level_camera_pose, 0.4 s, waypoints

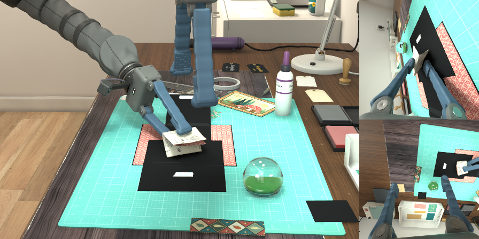R 16 236 707, 0 100 0, -21 0 98, 124. L -4 439 977, 55 47 -69, -29 88 37, 26. Camera 475, 0 38 92, 100 1 0
R504559427500600500479500598124 L499610494555547431471588537026

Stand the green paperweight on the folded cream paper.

L496607498556547431471589536040
